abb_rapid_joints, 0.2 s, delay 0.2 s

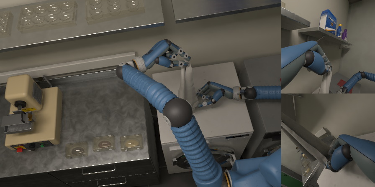R joints 76 22 78 90 26 -7 -50, 612 246 175, -41 87 -26, 91 42 0, 5, tips 26 52 197, 29 95 200, 11 70 120, -18 65 107. L joints 155 13 -30 87 -100 97 105, 628 322 626, -11 -82 -56, -75 44 -50, 0, tips 25 -61 199, 31 -85 201, 11 -72 101, -19 -69 90. Torso joints 322. Camera -227 442 1847, 50 8 -86, -9 -99 -14
T_ROB_R: MoveAbsJ [75.6,22.1,78.5,89.8,25.5,-7.4,-50.5], vmax, fine, tool0;
T_ROB_R: g_MoveTo 5.1;
T_ROB_R: Set_thumb [26.5,51.6,197.5];
T_ROB_R: Set_index [29.1,95.1,200.1];
T_ROB_R: Set_middle [10.7,70.1,119.9];
T_ROB_R: Set_ring [-18.5,64.7,106.8];
T_ROB_L: MoveAbsJ [154.6,12.7,-30.2,87.0,-100.0,97.1,104.7], vmax, fine, tool0;
T_ROB_L: g_MoveTo 0.0;
T_ROB_L: Set_thumb [25.3,-61.3,198.8];
T_ROB_L: Set_index [30.6,-85.0,200.8];
T_ROB_L: Set_middle [11.1,-71.9,100.9];
T_ROB_L: Set_ring [-18.5,-68.6,89.9];
Set_torso [321.9];

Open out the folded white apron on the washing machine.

T_ROB_R: g_MoveTo 0.4;
T_ROB_R: Set_thumb [26.6,56.1,197.5];
T_ROB_R: Set_index [29.8,87.0,200.2];
T_ROB_R: Set_middle [10.6,70.1,120.0];
T_ROB_R: Set_ring [-18.4,64.7,107.1];
T_ROB_L: Set_thumb [26.9,-72.2,195.7];
T_ROB_L: Set_index [32.3,-74.6,198.2];
T_ROB_L: Set_middle [11.2,-71.2,101.3];
T_ROB_L: Set_ring [-18.5,-68.3,90.0];
